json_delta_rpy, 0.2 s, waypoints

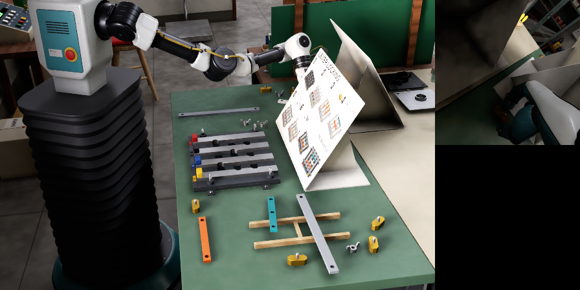R 297 -725 35, -9 9 -99, -72 -70 0, 35, tips 15 22 124, 23 72 125, 6 72 125, -10 40 66, -22 39 59. Base. Camera -1364 -1033 877, 80 32 -51, 35 -94 -5

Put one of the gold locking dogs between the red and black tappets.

{"arm": {"position": {"x": -2.4, "y": -1.1, "z": -12.3}, "rotation": {"roll": 0.1, "pitch": 0.0, "yaw": 0.0}, "thumb": {"thumb_x": 0.1, "thumb_y": -0.2, "thumb_z": 0.0}, "index": {"index_x": 0.0, "index_y": 0.2, "index_z": 0.0}, "middle": {"middle_x": 0.0, "middle_y": 0.2, "middle_z": 0.1}, "ring": {"ring_x": 0.0, "ring_y": 0.0, "ring_z": 0.1}, "little": {"little_x": 0.2, "little_y": 0.0, "little_z": 0.1}}}
